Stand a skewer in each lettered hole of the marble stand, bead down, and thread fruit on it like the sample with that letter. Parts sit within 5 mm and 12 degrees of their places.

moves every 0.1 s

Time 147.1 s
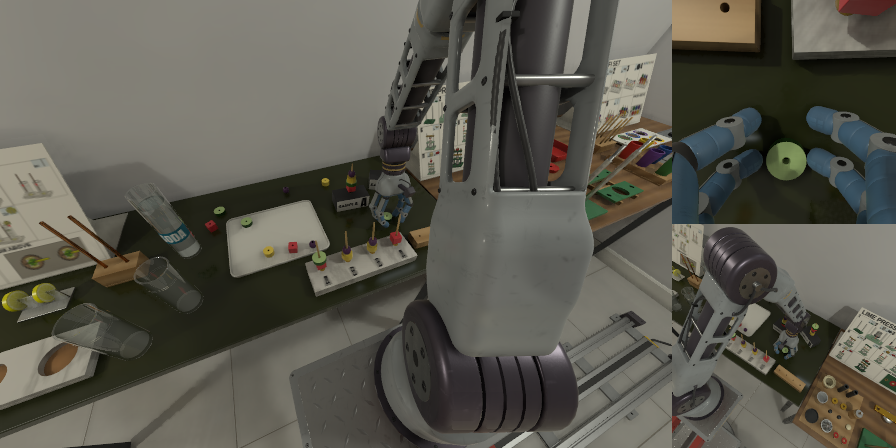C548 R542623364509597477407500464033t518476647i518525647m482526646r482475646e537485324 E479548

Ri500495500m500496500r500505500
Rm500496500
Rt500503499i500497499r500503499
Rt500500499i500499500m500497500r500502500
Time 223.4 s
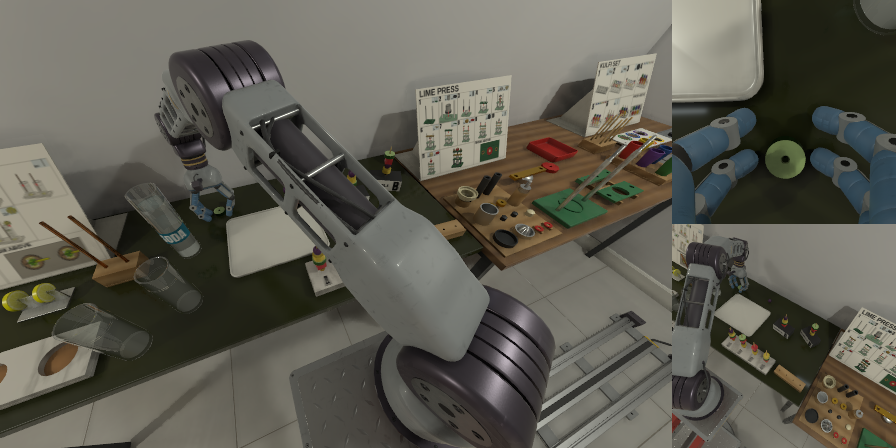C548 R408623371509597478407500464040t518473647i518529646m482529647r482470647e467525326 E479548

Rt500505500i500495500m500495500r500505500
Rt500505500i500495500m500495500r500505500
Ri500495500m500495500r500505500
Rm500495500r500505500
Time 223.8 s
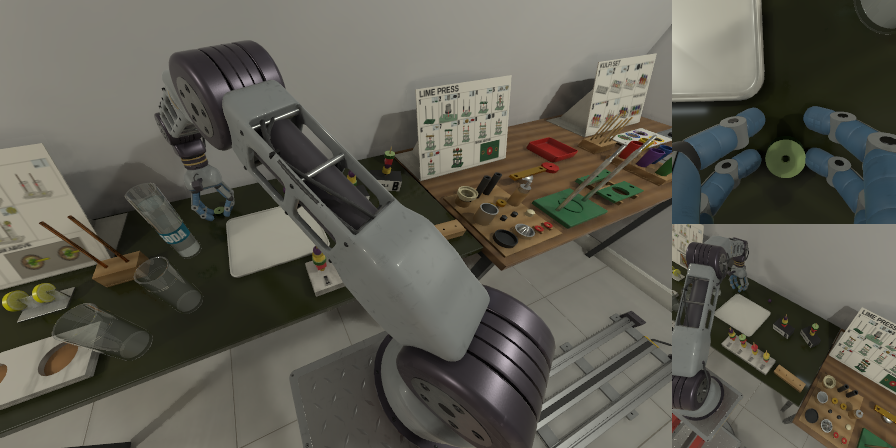C548 R408623371509597478407500464029t518478647i518523646m482524647r482473647e467525326 E479548

Rr500506500
R500501499m500498500
R500495499t500502499i500497499m500497499r500504499
R500488499t500499500i500500501m500499500r500505499
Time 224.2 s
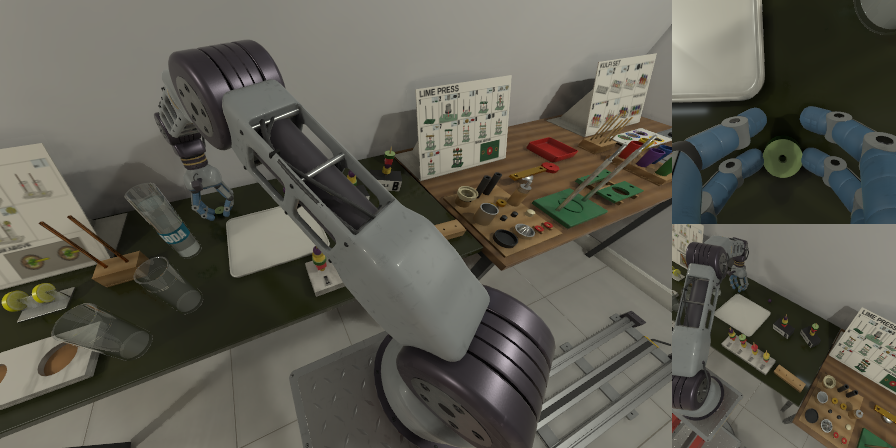C548 R408623371509597478407500464025t518480647i518520646m482521647r482476647e467525326 E479548

R504480499t500499500i500501500r500505499
R511476498
R524479493r500505499
R536484489m500497499
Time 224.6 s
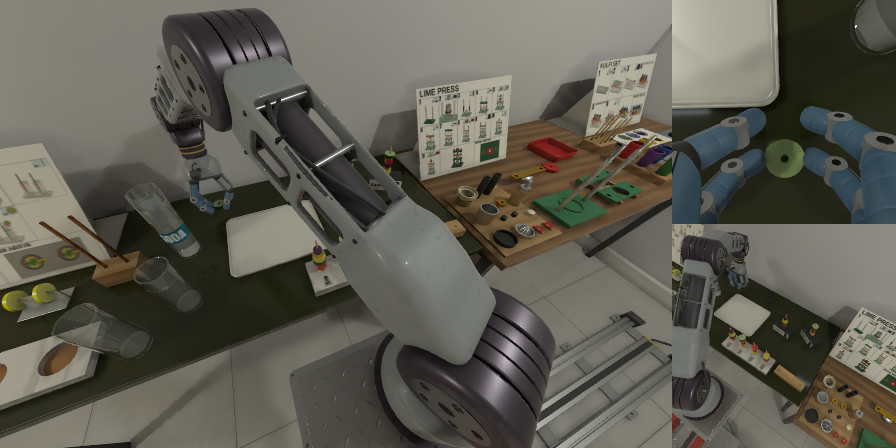C548 R412615370509597478407500464025t518479646i518521646m482522647r482478647e471516324 E479548

R544486485r500505499
R547487482m500496499
R549486481r500505499
R549486483
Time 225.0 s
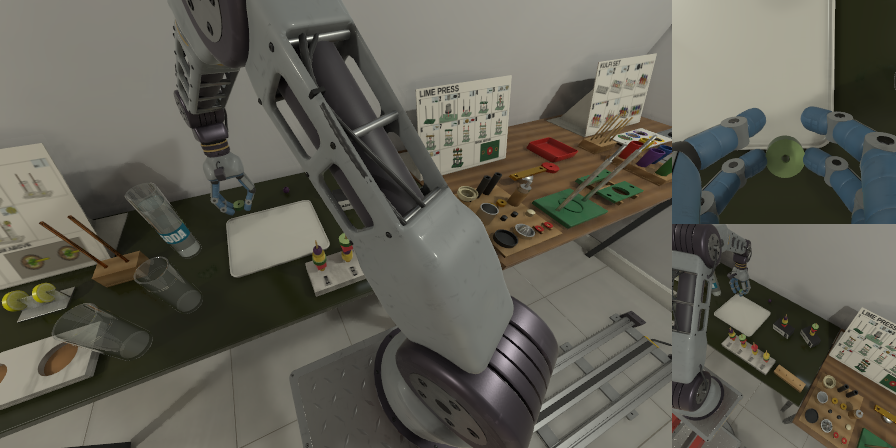C548 R434608362508597478407500464026t518479646i518521646m482523647r482478647e484498317 E479548

R549486483m500495498r500506499
R548487482
R547486482m500494498
R547487484r500506499
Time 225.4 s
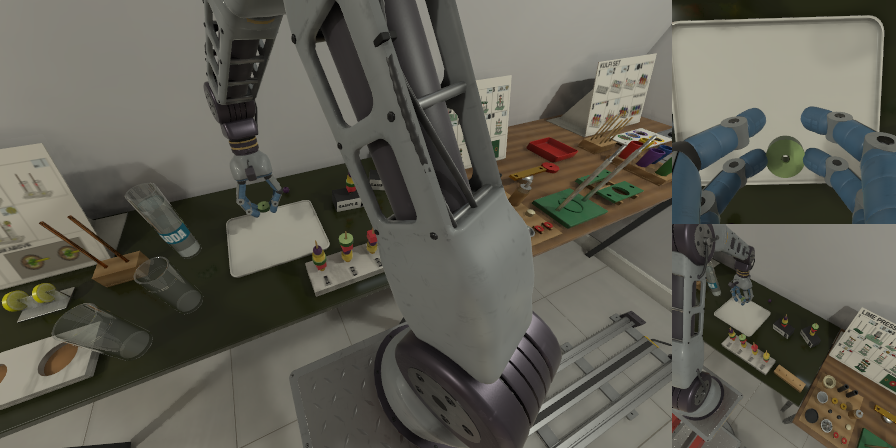C548 R454602355508597478407500464026t518479646i518521646m482523647r482479647e497485310 E479548

R549488486m500493499
R549489487
R549488487
R548488486m500492498r500507498
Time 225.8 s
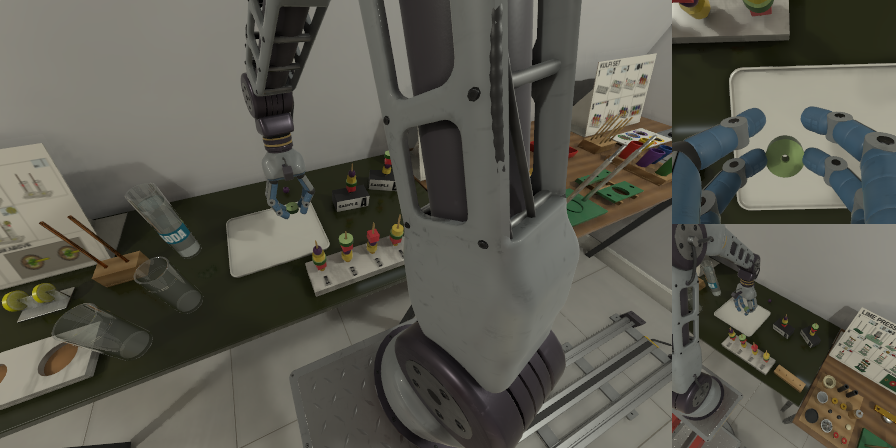C548 R476597349508597478407500464026t518479646i518521646m482522647r482478647e511476301 E479548

R549488485
R550488484
R550487484
R549488485m500491497r500508497
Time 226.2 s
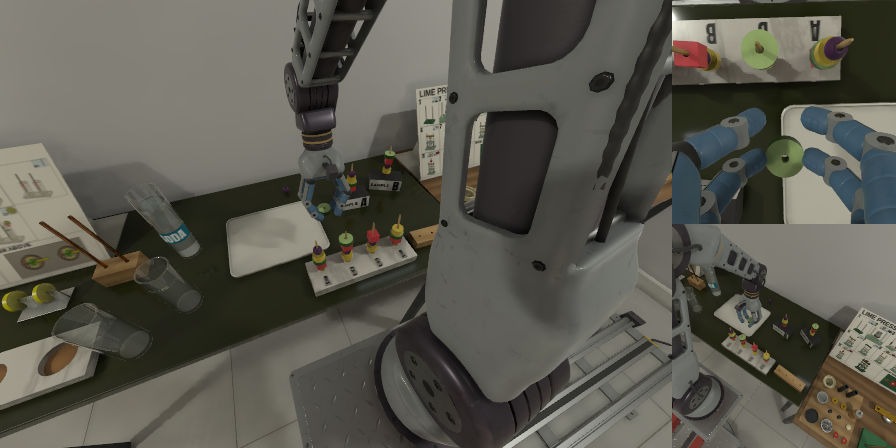C548 R497592342508597478407500464026t518479646i518521646m482522647r482478647e523470291 E479548

R546489485
R543490486
R536492488
R528494490
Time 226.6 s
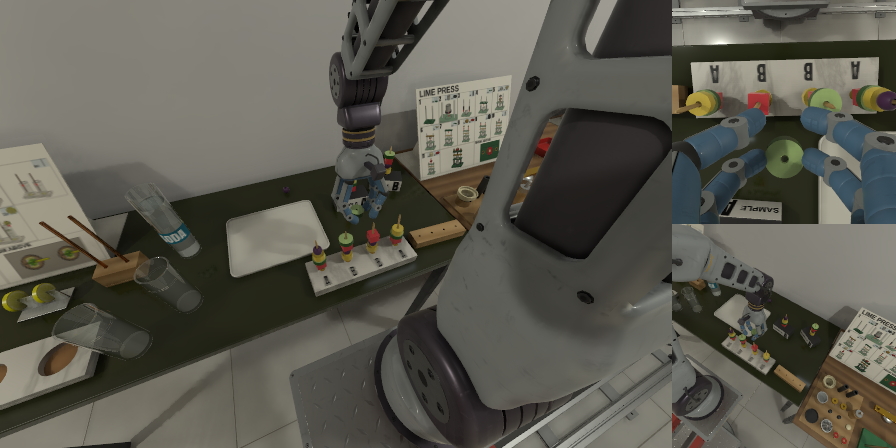C548 R515588336508597478407499464026t518479646i518521646m482521647r482478647e532466280 E479548

R519495493m500491497r500509497
R511496496
R505499498
Rm500490497
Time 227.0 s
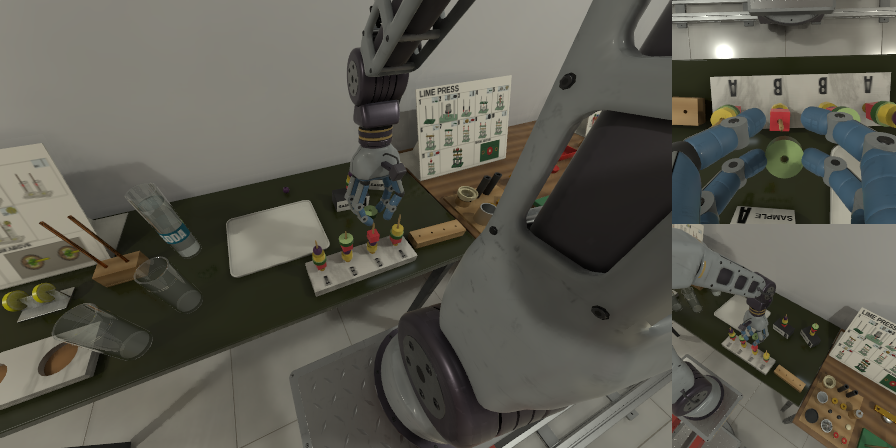C548 R521586333508597478407500464026t518479646i518521646m482521647r482478647e534465276 E479548

Rr500510497
hold
hold
R502501495498500498500
R504502490497500496500
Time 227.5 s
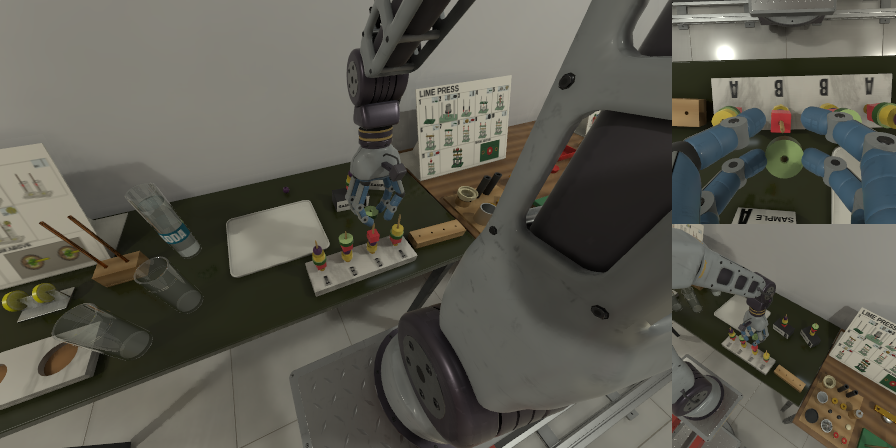C548 R521586332510597477407501464026t518479646i518521646m482521647r482478647e533465277 E479548

R503504490497500495500r500511496
R502505494497500496500m500489497
R501507497
R501507499499500499500r500511497
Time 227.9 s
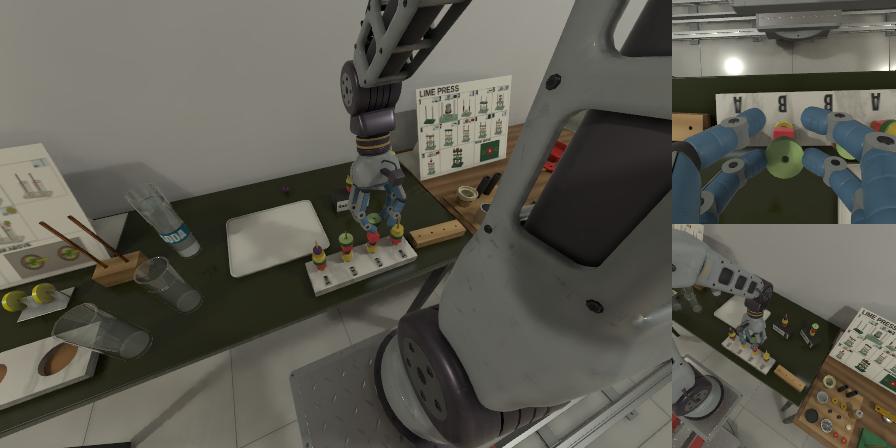C548 R523588329515595473407504464026t518479646i518521646m482522647r482479646e533466278 E479548

R501509499
R501512499
R501515499m500488497r500512497
R500516500
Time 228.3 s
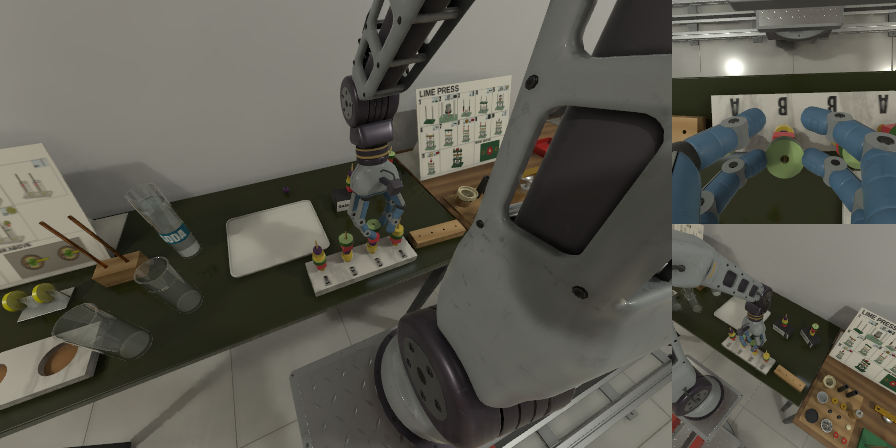C548 R523594329515595472407505464026t518479646i518521646m482521647r482479647e531467282 E479548

R500512501
R501508501
hold
R500501500
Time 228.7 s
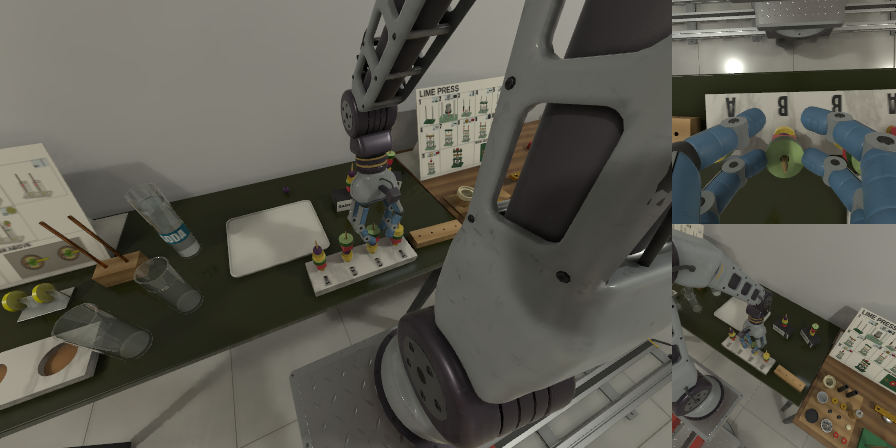C548 R523597329515595472407505464026t518479646i518521646m482521647r482479647e531467286 E479548

Rm500487496r500513496
hold
Rt500498500i500502500m500490496r500510496
Rt500494500i500506500m500494496r500506497
Rt500493500i500507500m500497497r500503497
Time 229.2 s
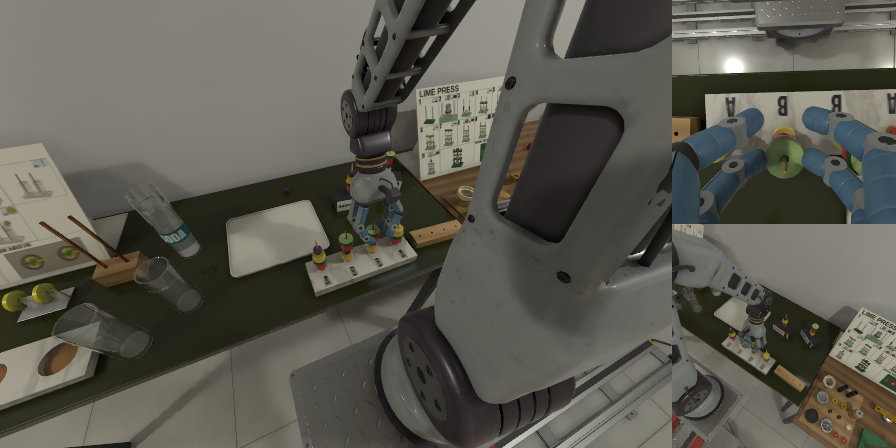C548 R523597329515595472407505464028t518478646i518522646m482521647r482479647e531467286 E479548

Rm500498497r500502498
Rm500499498r500501498
Rm500500499r500500499
Rm500501500r500499500
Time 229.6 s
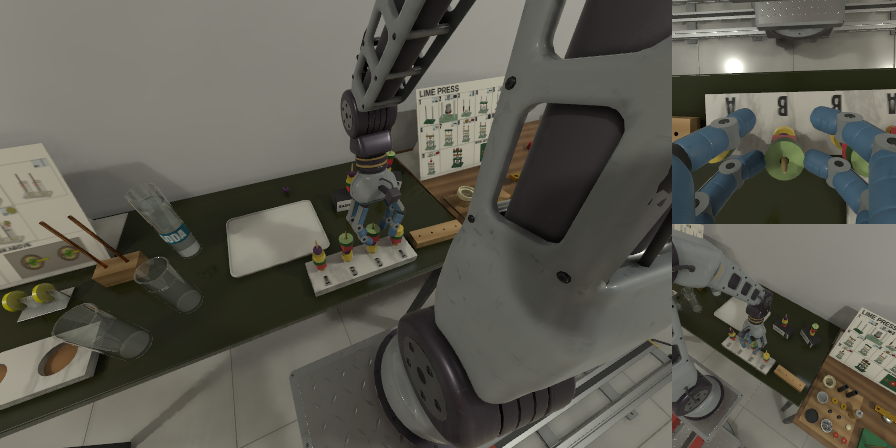C548 R523597329515595472407505464040t518472646i518528646m482523644r482477645e531467286 E479548

Rm500502501r500499501
Rm500502501r500498501
Rm500504502r500497501
Rr500496501
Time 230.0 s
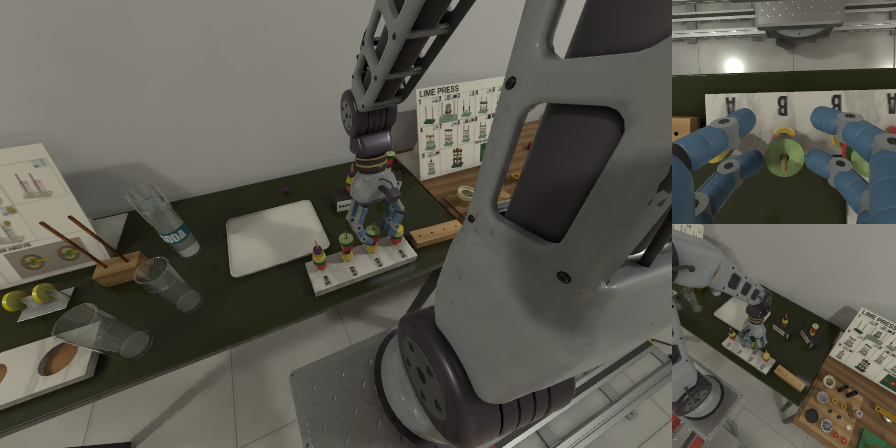C548 R523597329515595472407505464040t518472646i518528646m482525646r482475646e531467286 E479548

R500499500501500501500m500503501
R501494499503500504500
R502487498505500506500
R500478501504501505500
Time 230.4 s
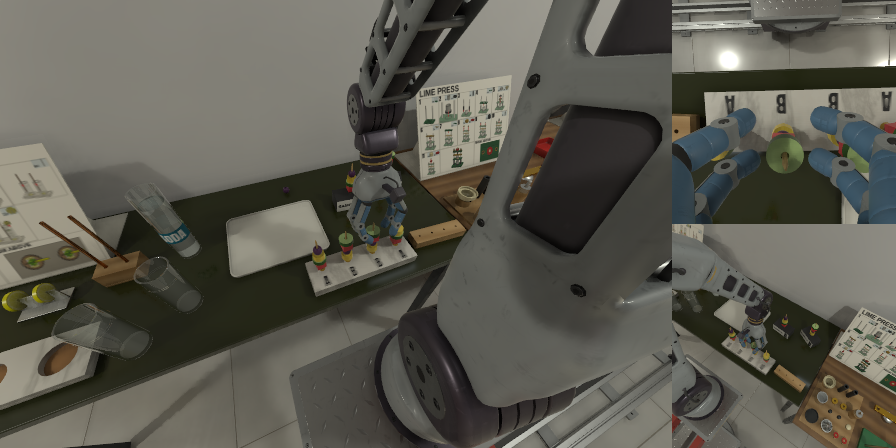C548 R523595329510597476407501464040t518472646i518528646m482528646r482472646e533466280 E479548

R496473505501502502500
R488481512499505500500
R480493518499508500500
R473504526498513500500
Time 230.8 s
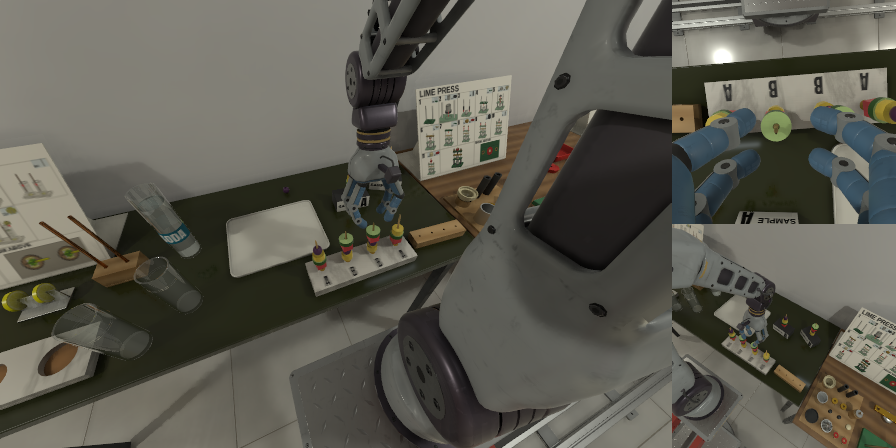C548 R519587334507597476404500471040t518472646i518528646m482528646r482472646e533466278 E479548

R468508531498516500500
R465512534498518500500
R465512534499519500500
R464513536499519500500
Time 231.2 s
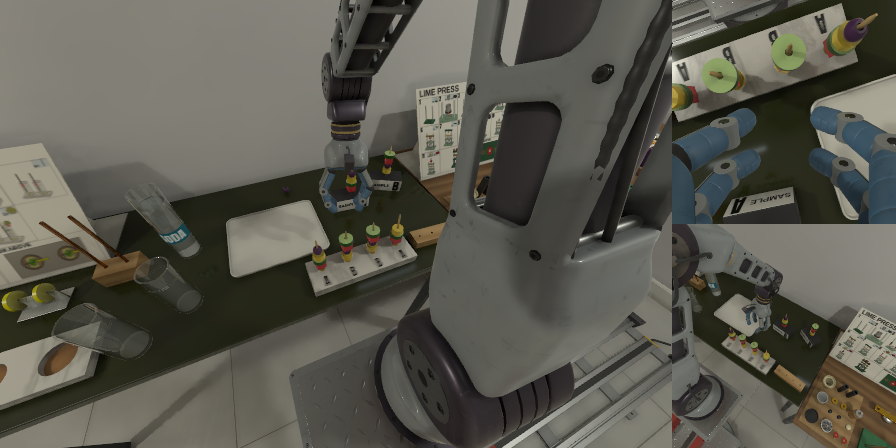C548 R504591348501596472400500497040t518472646i518528646m482528646r482472646e526471296 E479548

R463513537499518500500
R462514536499518501500
R463513533499518501500
R464511534499519501500
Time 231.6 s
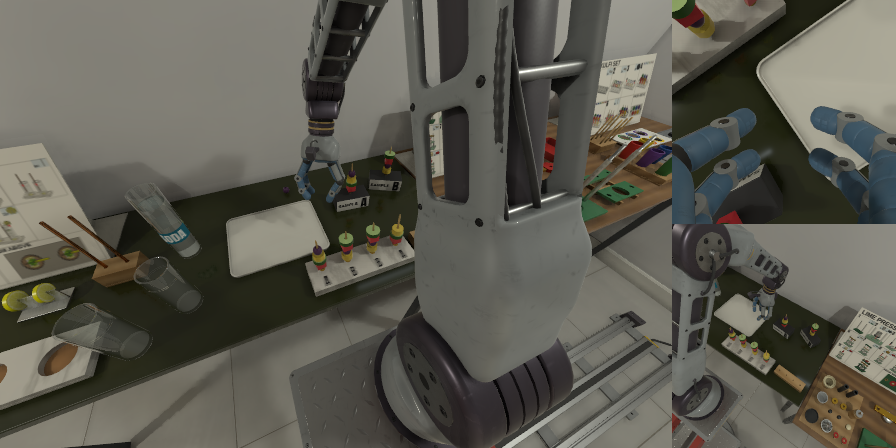C548 R488597363494595471403501524040t518472646i518528646m482528646r482472646e518479311 E479548

R464511537499519501500
R465511538499518502500
R465512536499518502500
R465512535499519501500
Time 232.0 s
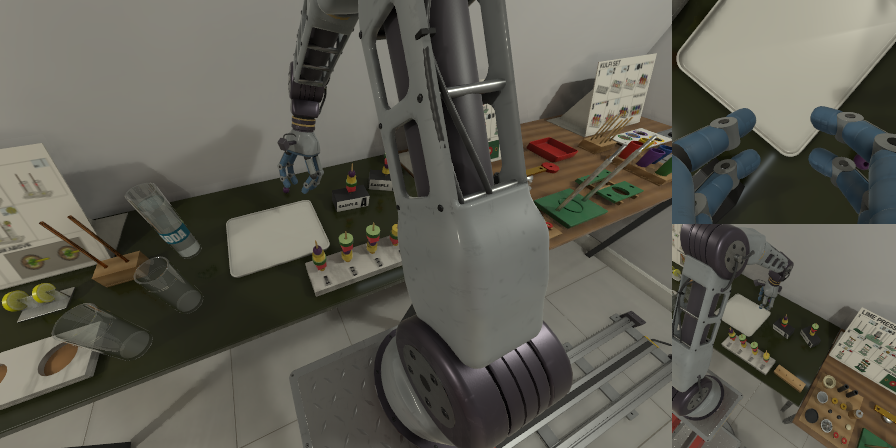C548 R472602379485595472413501549040t518472646i518528646m482528646r482472646e511489324 E479548

R466512535500518501500
R468511534500517502500
R471512531500515502500
R478516523500510501500
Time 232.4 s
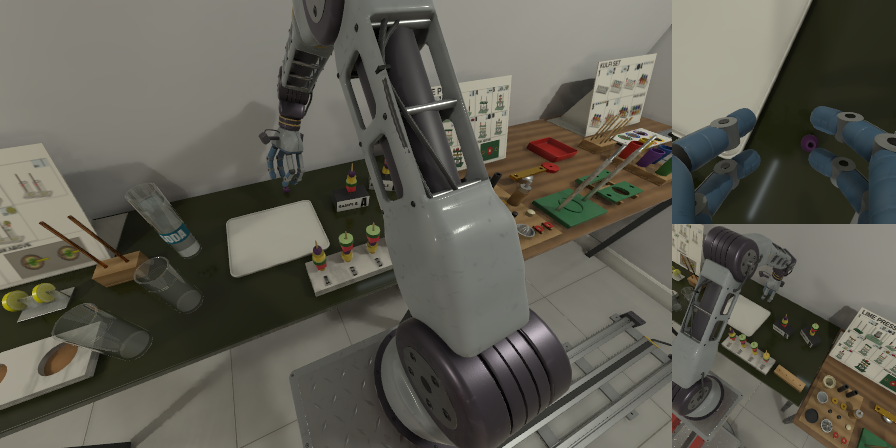C548 R458607394477594475428501569040t518472646i518528646m482528646r482472646e505501334 E479548

R486518514500505501500
R493516507
R498512502
R500506500501500500500
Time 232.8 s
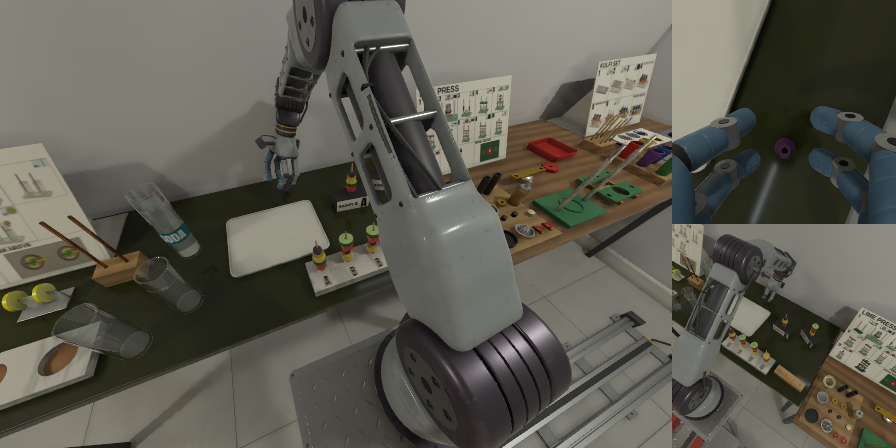C548 R454613397475594476431500572040t518472646i518528646m482528646r482472646e503507338 E479548

hold
hold
R501505500
R501510500
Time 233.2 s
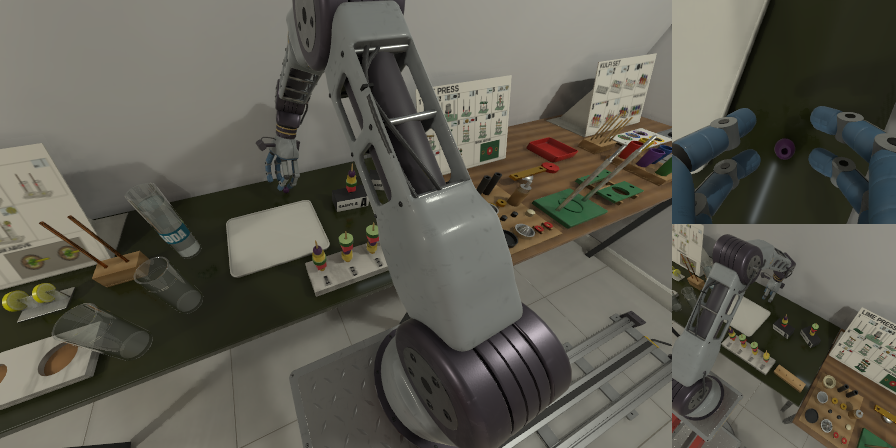C548 R454615398475594477431500572040t518472646i518528646m482528646r482472646e503507338 E479548

R501516500
R501518499
R500515499
R500510500
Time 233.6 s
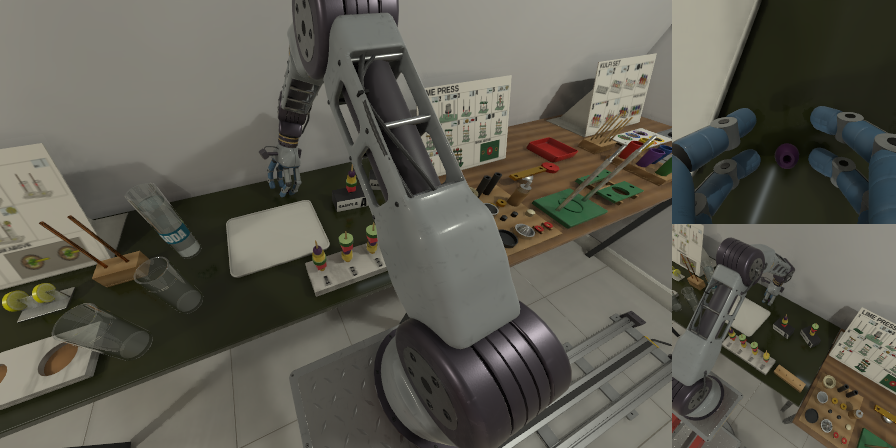C548 R454621397475594476431500573040t518472646i518528646m482528646r482472646e502510340 E479548

R500505500
hold
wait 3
Rt500503500i500497500m500497500r500503500
Rt500506500i500494500m500493500r500507500
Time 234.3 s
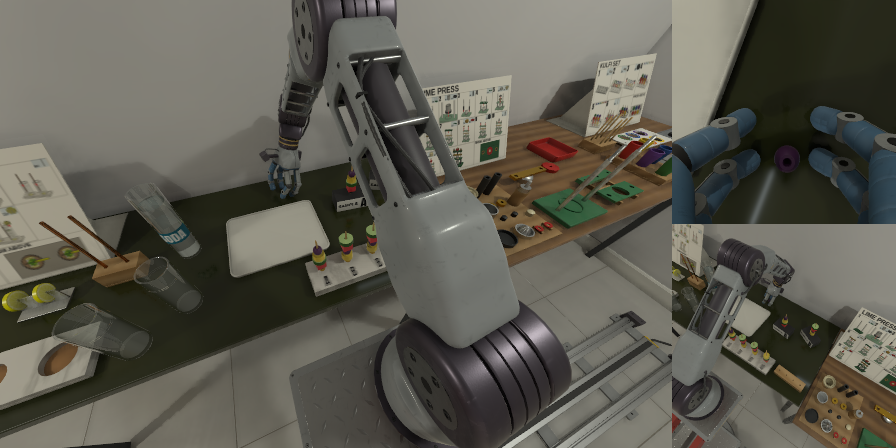C548 R454623397475594477431500573040t518472646i518528646m482528646r482472646e502510341 E479548

Rt500509500i500491500m500490500r500510500
Rt500510500i500489500m500490500r500510500
Rt500503499i500495499m500495499r500505499
Rt500500501i500500501m500499500r500501500
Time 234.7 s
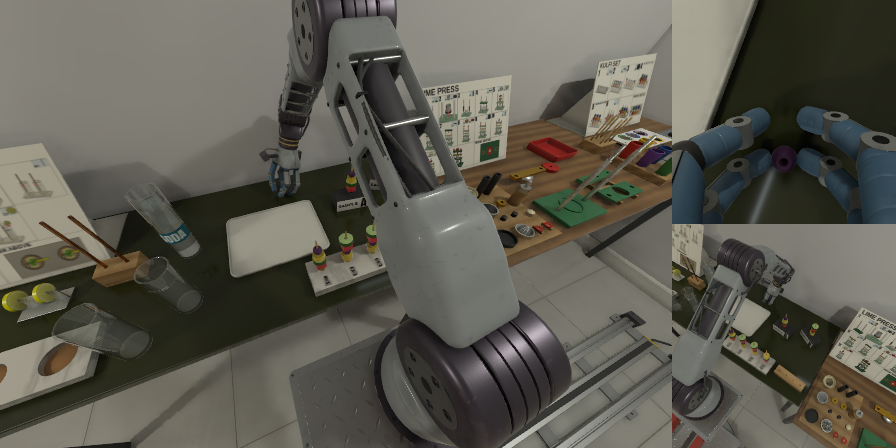C548 R454623397475594477431500573019t518483646i518517646m482517646r482483646e502510341 E479548

Rt500502500i500499500
Rt500501500i500498500m500498500r500502500
Rt500504499i500492498m500492498r500508498
Rt500504499i500493498
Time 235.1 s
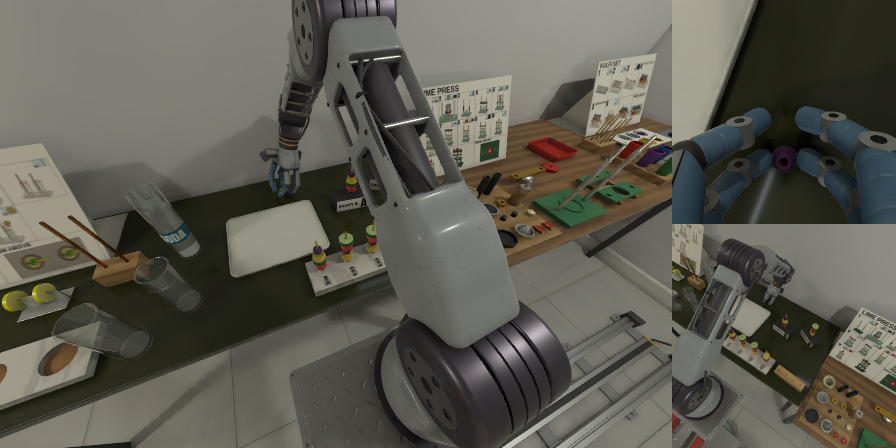C548 R454623397475594477431500573017t518483646i518517646m482517646r482483646e502510341 E479548

Rm500493498
hold
R500497500
R500490501
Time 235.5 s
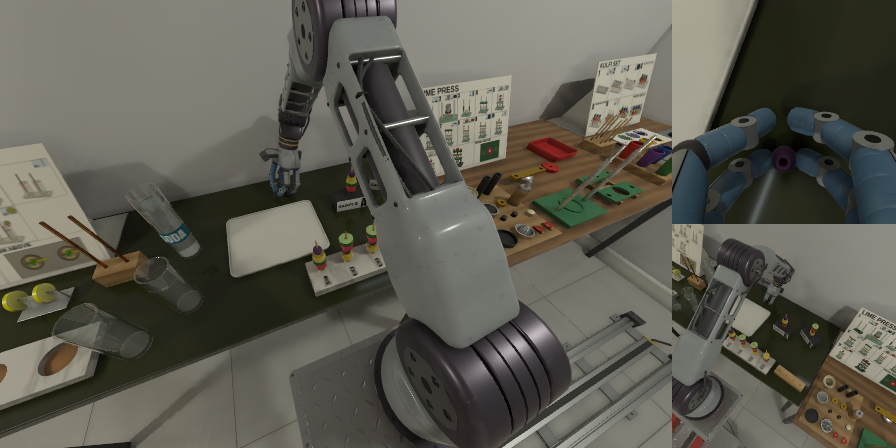C548 R454622397475594477431500573008t518487645i518511645m482516646r482484646e502510341 E479548

R503483499t500498501i500504502m500499500r500502500
R507477496
R515476489500498500500
R527481482500494500500r500503500
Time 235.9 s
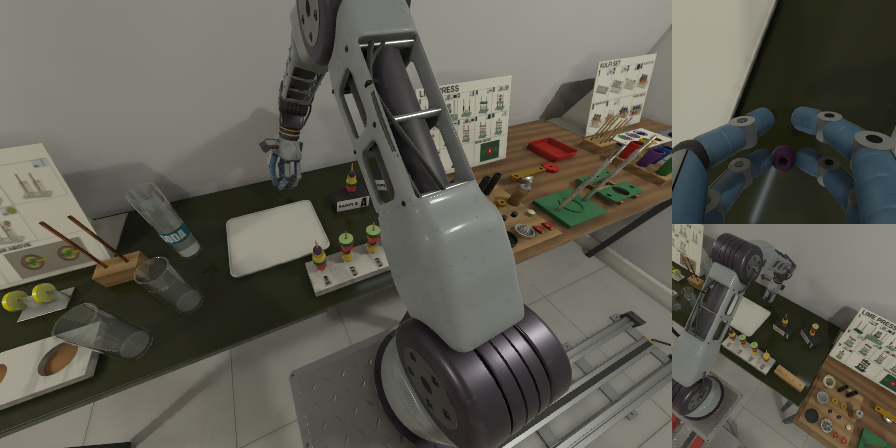C548 R458613395475594477430500572013t518485646i518514646m482517647r482483647e505504337 E479548

R537485476500491500500i500501500m500497500
R542486472499488500500r500504499
R544486470499487500500
R544487470500487499500
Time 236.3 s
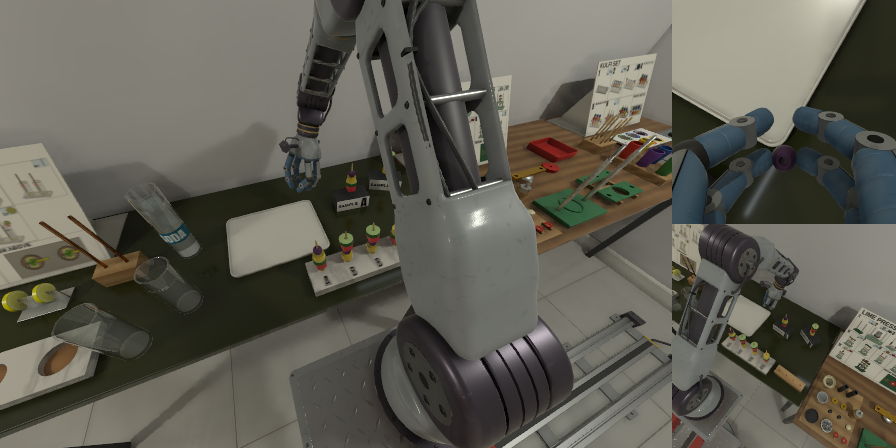C548 R475607383479594473420499560014t518485646i518515646m482517647r482484647e514492329 E479548

R545486470500486499500m500496499r500504499
R545487469499486499500r500505499
R545487468499486500500
R544488467499486500500m500495498r500505498
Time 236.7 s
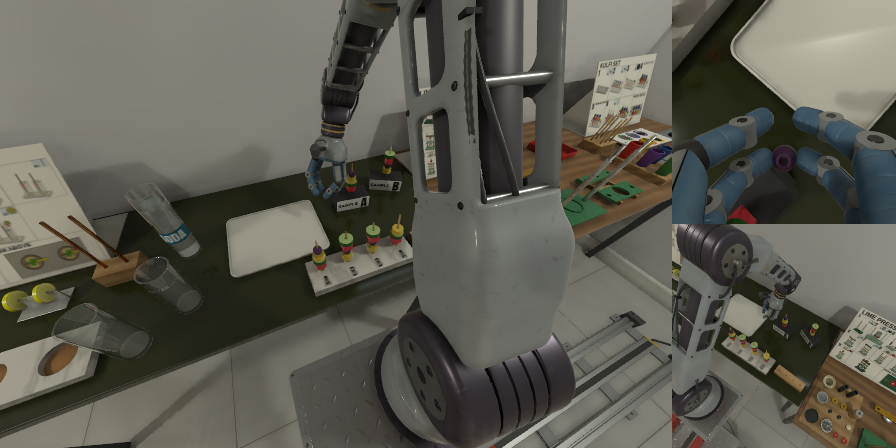C548 R494601370485594469409499542014t518485646i518515646m482517647r482484648e522482318 E479548

R544487468500486499500
R544486470500487499500r500505498
R545484470499487499500
R545483469499486499500m500495498
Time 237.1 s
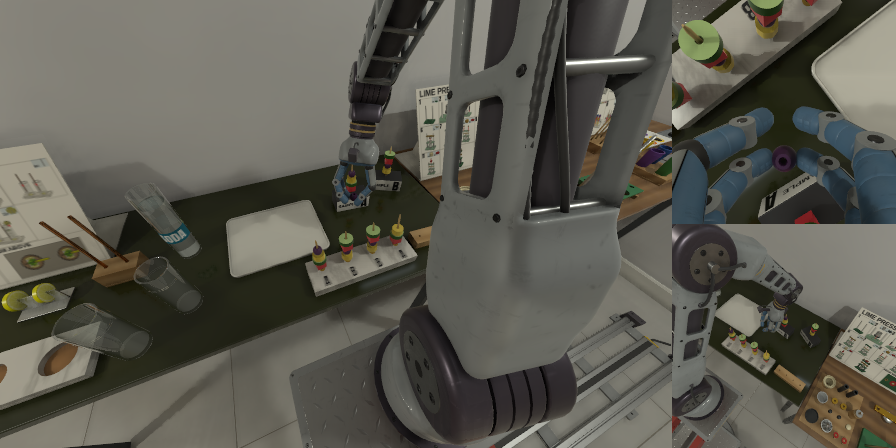C548 R514596356491594467403499524014t518485646i518515646m482516647r482484647e530475306 E479548

R544483469500486499500m500494498r500506497
R542484470500488499500
R537486474499490499500
R530488479499493499500
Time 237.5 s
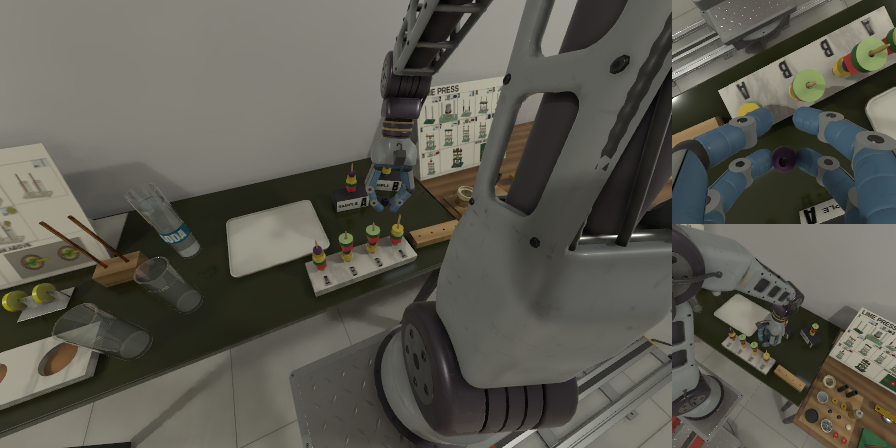C548 R530589344497594467400499508014t518485646i518515646m482516647r482484646e536469292 E479548

R521492486r500507498
R513495491m500494498
R507498495499499499500
Rm500493498
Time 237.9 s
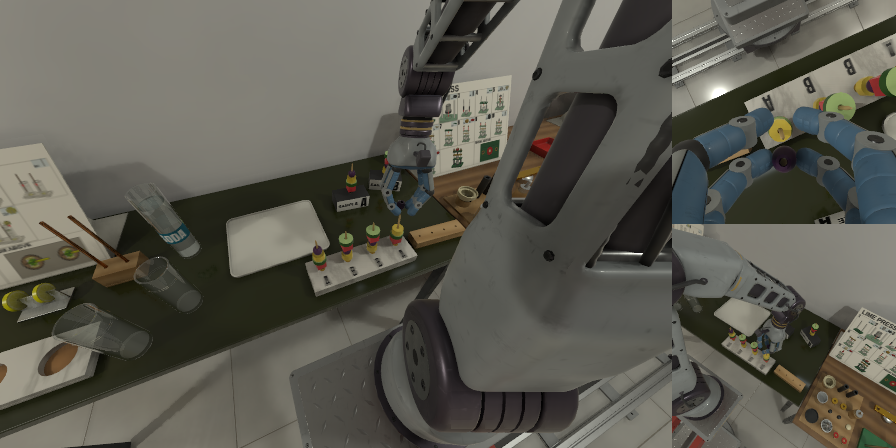C548 R538586339499594466400500504014t518485646i518515646m482516647r482484646e538467287 E479548

R500500500500500500500
Rr500508498
hold
Rm500493498
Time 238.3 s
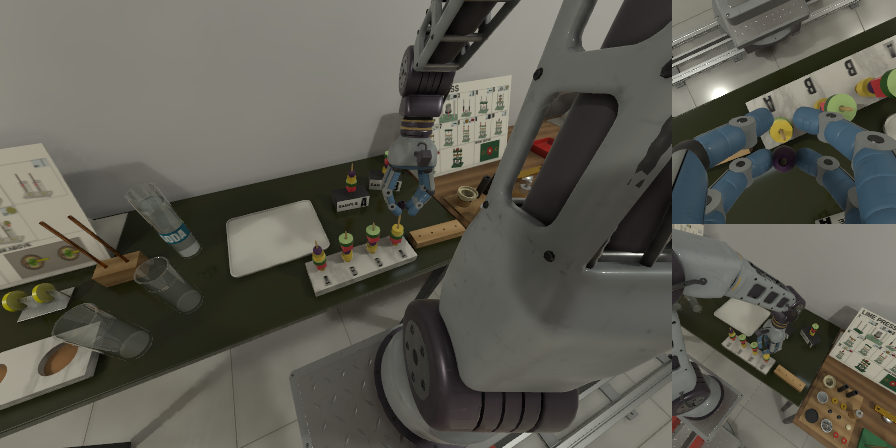C548 R538586338499594466400500503014t518485646i518515646m482516647r482484647e538467287 E479548

hold
hold
R499500497498500497500m500492497r500508497
R497501494496500493500
R497503494495500492500
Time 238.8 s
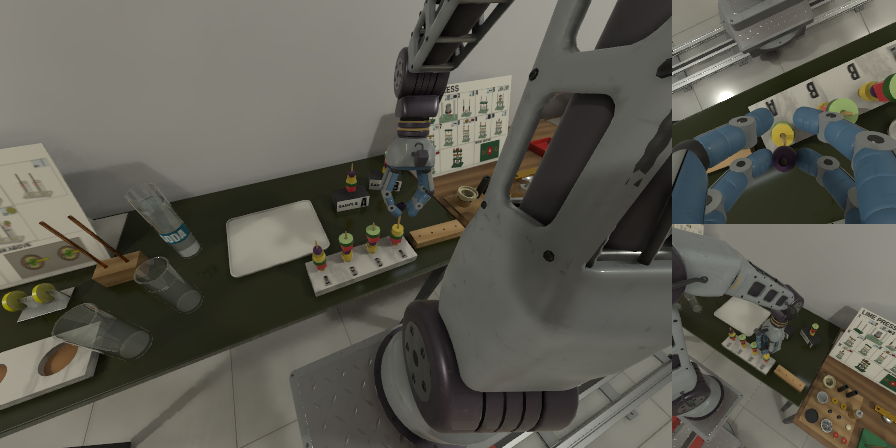C548 R538586337503593463400505503014t518485646i518515646m482516647r482484647e537468287 E479548

R498503496495500493500r500509497
R499505499497500495500m500492497
R499508500
R500512499m500491497
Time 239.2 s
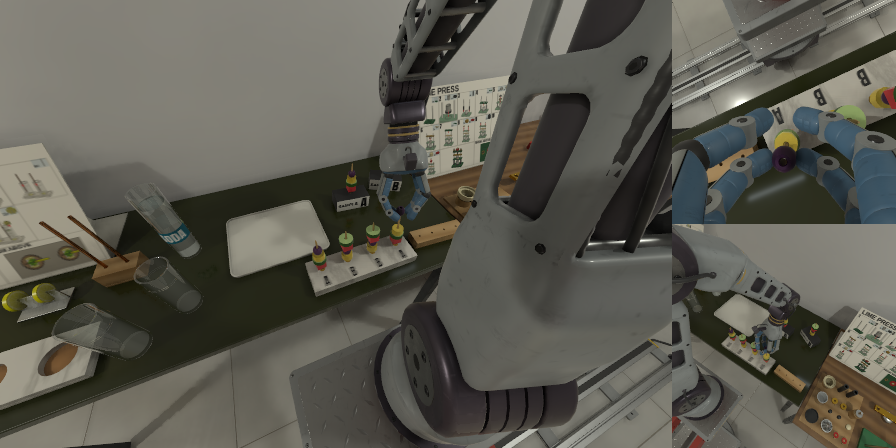C548 R537589336510591459401512503014t518485646i518515646m482516647r482484647e536469291 E479548

R501516499
R501520500
R501521501
R501516501
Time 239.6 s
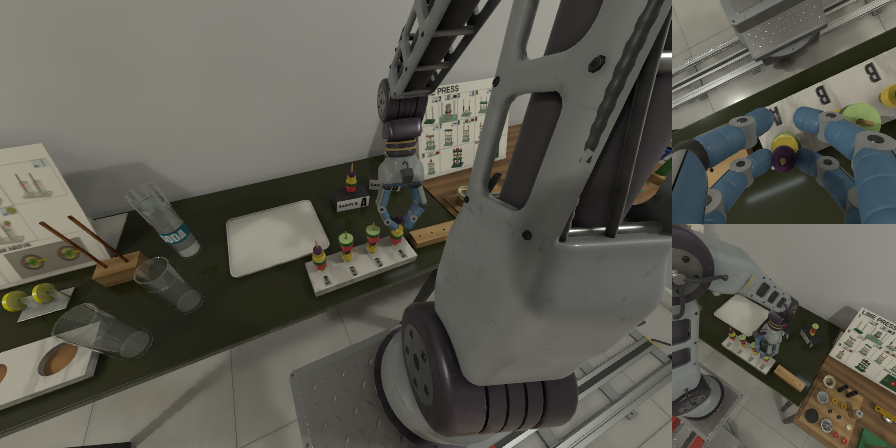C548 R538597336510591459401512503014t518485646i518515646m482515647r482484647e535471297 E479548

R501509500r500510496
R500504500
hold
hold
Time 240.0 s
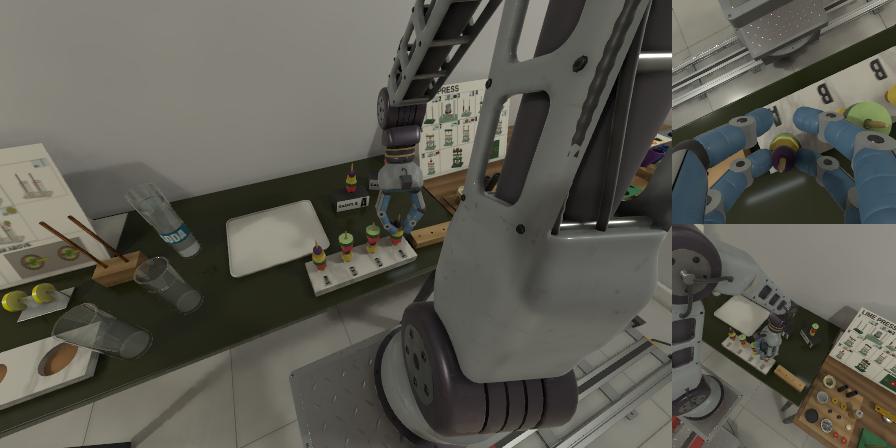C548 R538599336510591459401512503014t518485646i518515646m482515647r482484647e535471299 E479548

Rt500498500i500502500m500493497r500508496
Rt500494500i500506500m500497498r500504497
Rt500491500i500509500m500502498r500500497
Rm500504499r500498498
Rm500505499r500497499
